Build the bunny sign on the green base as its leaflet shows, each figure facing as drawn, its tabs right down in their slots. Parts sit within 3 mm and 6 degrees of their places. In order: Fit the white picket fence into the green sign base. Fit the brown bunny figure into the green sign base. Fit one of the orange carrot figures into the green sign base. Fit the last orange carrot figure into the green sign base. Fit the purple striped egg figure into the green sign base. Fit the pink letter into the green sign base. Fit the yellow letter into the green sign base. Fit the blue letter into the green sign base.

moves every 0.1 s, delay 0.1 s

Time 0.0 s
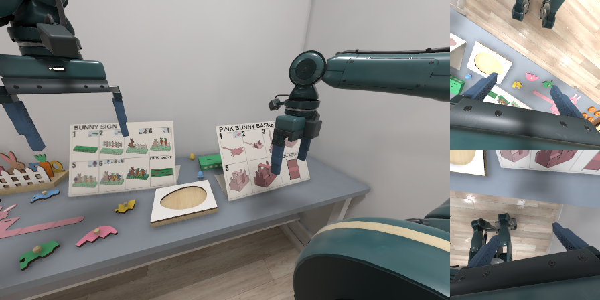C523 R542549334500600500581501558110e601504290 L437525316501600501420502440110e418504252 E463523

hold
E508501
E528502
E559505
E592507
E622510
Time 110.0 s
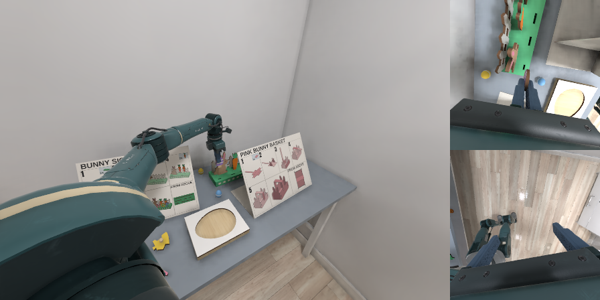C529 R613548208499600500573501432110e582501140 L492612411507600505547501411005e446554345 E541530

L500532501
L500522502
L499515502
L499508501
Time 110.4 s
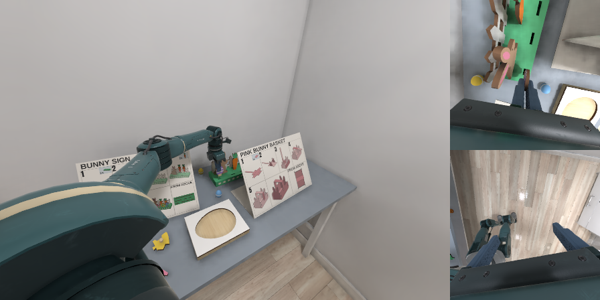C529 R613548208499600500573501432110e582501140 L492625411507600505547501412005e448559345 E541530

hold
hold
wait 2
L500501501500499500500
L501503501
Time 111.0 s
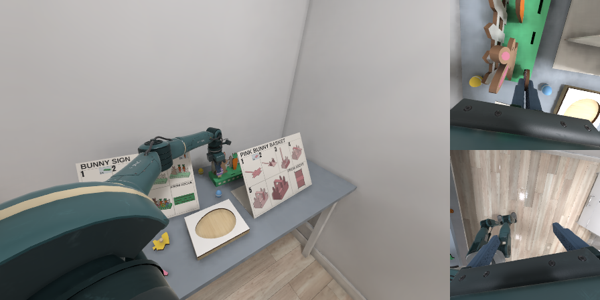C529 R613548208499600500573501432110e582501140 L492626411507600505546501411005e449560345 E541530

L501505500
L500506500
L499505500
L499505500
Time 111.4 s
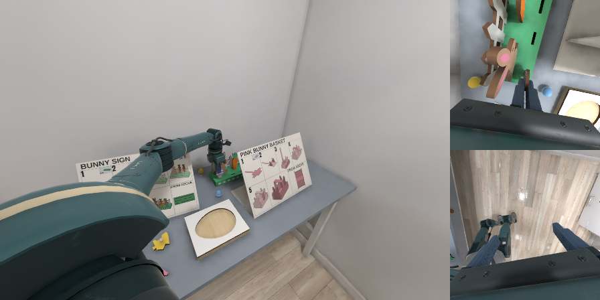C529 R613548208499600500573501432110e582501140 L492628411507600505547501412005e450561345 E541530

L500505500
L500506500
L500506500
L499505500
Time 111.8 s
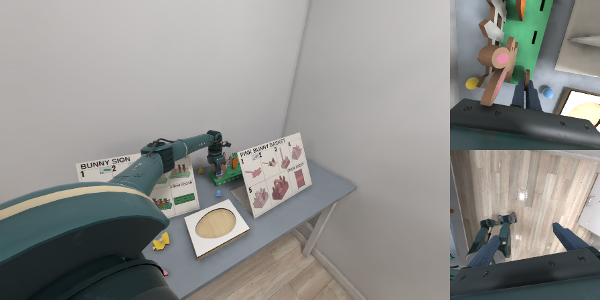C529 R613548208499600500573501432110e582501140 L492630411507600505547501412005e450562345 E541530

L499505500
L500505501
L500505501
L500505501
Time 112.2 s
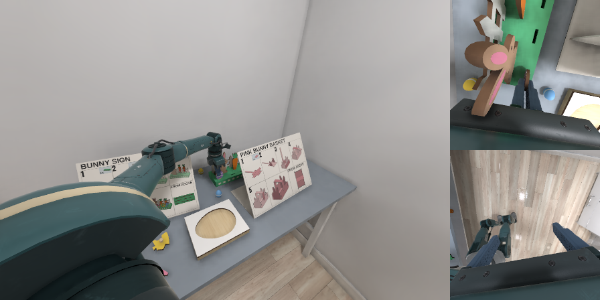C529 R613548208499600500573501432110e582501140 L492632411507600505547501412005e451563345 E541530

L500505501
hold
hold
hold
